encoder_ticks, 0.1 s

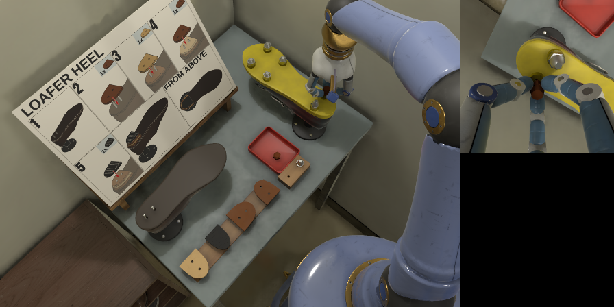R joints 47 24 13 100 -7 57 -35, 428 -272 165, -1 -1 -100, 100 8 -1, 13, tips 0 -14 146, 13 7 146, -12 7 146. Torso joints 513. Base. Camera 206 227 1008, 30 -26 -92, -74 -68 -5
2578,2326,2200,3184,1964,2695,1650,13,0,-14,146,13,7,146,-12,7,146,513,0,0,2048

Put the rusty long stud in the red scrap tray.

2578,2323,2201,3184,1965,2698,1651,0,0,-8,143,6,3,142,-5,2,142,513,0,0,2048
